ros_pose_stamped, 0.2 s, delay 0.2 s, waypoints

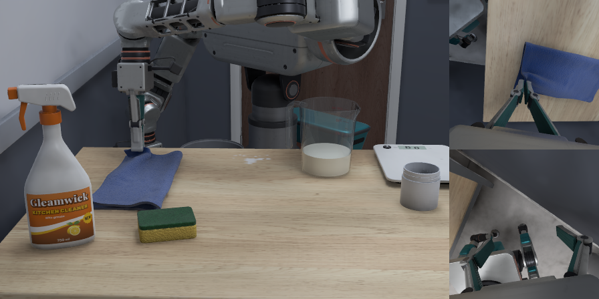R 330 -218 636, 0 0 -100, 0 -100 0, 144. L 562 111 941, 12 12 -99, 71 68 17, 3. Camera 1301 1269 1394, -61 -72 -33, -76 65 -1
right_pose: {position: {x: 0.3297, y: -0.2180, z: 0.6361}, orientation: {x: 1.000, y: 0.000, z: 0.000, w: 0.000}}
right_gripper: {position: 0.1439}
left_pose: {position: {x: 0.5622, y: 0.1106, z: 0.9412}, orientation: {x: 0.389, y: 0.917, z: 0.079, w: 0.032}}
left_gripper: {position: 0.0032}

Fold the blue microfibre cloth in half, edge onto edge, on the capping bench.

right_pose: {position: {x: 0.3296, y: -0.2179, z: 0.6361}, orientation: {x: 1.000, y: 0.000, z: 0.000, w: 0.000}}
left_pose: {position: {x: 0.5625, y: 0.1077, z: 0.9348}, orientation: {x: 0.388, y: 0.918, z: 0.080, w: 0.034}}
left_gripper: {position: 0.0055}
